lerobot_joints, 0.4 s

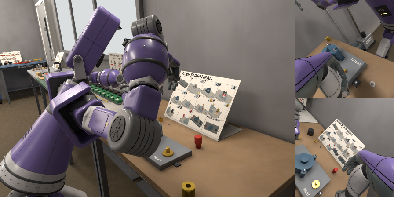R joints 143 86 -54 122 -66 101 -159, 331 -297 323, 1 0 -100, 91 42 1, 52, tips 15 13 124, 23 80 125, 6 81 125, -10 40 66. L joints 120 65 -89 131 114 -60 -43, 344 113 72, 0 -2 -100, 20 98 -2, 0, tips 18 -38 107, 19 -53 108, 7 -43 74, -10 -40 66. Torso joints 355. Base. Camera -54 -909 517, 43 85 -30, 88 -47 -7
{"right_j1.pos": 143.3, "right_j2.pos": 85.8, "right_j3.pos": -53.6, "right_j4.pos": 122.4, "right_j5.pos": -65.9, "right_j6.pos": 100.6, "right_j7.pos": -158.9, "right_grip.pos": 54, "right_thumb_x.pos": 15.1, "right_thumb_y.pos": 13.2, "right_thumb_z.pos": 124.4, "right_index_x.pos": 23.1, "right_index_y.pos": 80.3, "right_index_z.pos": 125.4, "right_middle_x.pos": 5.8, "right_middle_y.pos": 80.6, "right_middle_z.pos": 125.5, "right_ring_x.pos": -9.8, "right_ring_y.pos": 40.3, "right_ring_z.pos": 65.8, "left_j1.pos": 120.4, "left_j2.pos": 65.4, "left_j3.pos": -89.2, "left_j4.pos": 130.9, "left_j5.pos": 114.2, "left_j6.pos": -60.2, "left_j7.pos": -43.0, "left_grip.pos": 0, "left_thumb_x.pos": 17.8, "left_thumb_y.pos": -37.8, "left_thumb_z.pos": 106.5, "left_index_x.pos": 19.4, "left_index_y.pos": -52.9, "left_index_z.pos": 108.3, "left_middle_x.pos": 6.6, "left_middle_y.pos": -43.2, "left_middle_z.pos": 73.6, "left_ring_x.pos": -9.9, "left_ring_y.pos": -40.1, "left_ring_z.pos": 66.0, "t1.pos": 354.6, "forward.pos": 0.0, "left.pos": 0.0, "turn_left.pos": 0.0}

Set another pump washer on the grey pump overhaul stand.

{"right_j1.pos": 143.3, "right_j2.pos": 85.9, "right_j3.pos": -53.6, "right_j4.pos": 122.4, "right_j5.pos": -65.9, "right_j6.pos": 100.6, "right_j7.pos": -159.0, "right_grip.pos": 55, "right_thumb_x.pos": 15.4, "right_thumb_y.pos": 12.4, "right_thumb_z.pos": 124.5, "right_index_x.pos": 23.2, "right_index_y.pos": 80.4, "right_index_z.pos": 125.4, "right_middle_x.pos": 5.8, "right_middle_y.pos": 80.7, "right_middle_z.pos": 125.4, "right_ring_x.pos": -9.8, "right_ring_y.pos": 40.7, "right_ring_z.pos": 65.3, "left_j1.pos": 119.7, "left_j2.pos": 66.0, "left_j3.pos": -89.3, "left_j4.pos": 131.5, "left_j5.pos": 114.3, "left_j6.pos": -60.5, "left_j7.pos": -44.6, "left_grip.pos": 1, "left_thumb_x.pos": 17.7, "left_thumb_y.pos": -33.1, "left_thumb_z.pos": 106.8, "left_index_x.pos": 18.5, "left_index_y.pos": -61.7, "left_index_z.pos": 108.2, "left_middle_x.pos": 6.6, "left_middle_y.pos": -43.4, "left_middle_z.pos": 74.0, "left_ring_x.pos": -9.9, "left_ring_y.pos": -40.2, "left_ring_z.pos": 66.3, "t1.pos": 354.4, "forward.pos": 0.1, "left.pos": -0.1, "turn_left.pos": 0.0}
